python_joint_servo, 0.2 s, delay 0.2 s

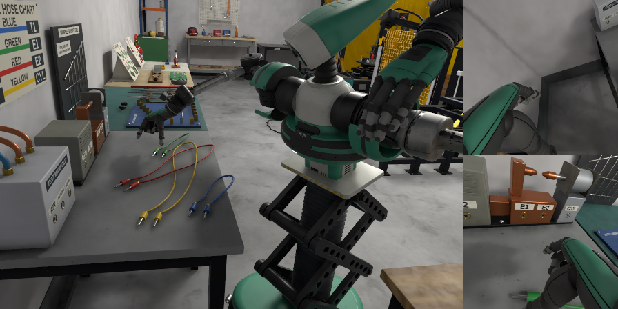R joints 84 121 -89 126 49 -47 97, 387 -549 59, 33 14 -93, 44 -90 2, 70, tips 15 -11 123, 15 105 124, 6 44 75, -10 40 66, -21 39 59. L joints 133 92 -63 124 102 -107 34, 338 351 362, 0 0 -100, -100 0 0, 96, tips 15 12 123, 21 -106 124, 4 -106 125, -13 -107 122, -28 -104 102. Torso joints 179. Base. Camera 880 645 520, -56 -74 -38, -81 58 5
right.servo_j([1.470, 2.119, -1.553, 2.201, 0.849, -0.818, 1.695])
right.gripper.move(0.070)
right.move_thumb(0.015, -0.011, 0.123)
right.move_index(0.015, 0.105, 0.124)
right.move_middle(0.006, 0.044, 0.075)
right.move_ring(-0.010, 0.040, 0.066)
right.move_little(-0.021, 0.039, 0.059)
left.servo_j([2.327, 1.608, -1.105, 2.160, 1.784, -1.872, 0.586])
left.gripper.move(0.096)
left.move_thumb(0.015, 0.012, 0.123)
left.move_index(0.021, -0.106, 0.124)
left.move_middle(0.004, -0.106, 0.125)
left.move_ring(-0.013, -0.107, 0.122)
left.move_little(-0.028, -0.104, 0.102)
torso.move(0.179)
base.move(0.000, 0.000, 0.000)

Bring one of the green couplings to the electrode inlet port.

right.servo_j([1.421, 2.133, -1.538, 2.190, 0.914, -0.736, 1.518])
right.gripper.move(0.047)
right.move_thumb(0.016, 0.005, 0.122)
right.move_index(0.015, 0.087, 0.121)
right.move_ring(-0.010, 0.041, 0.066)
right.move_little(-0.021, 0.039, 0.060)
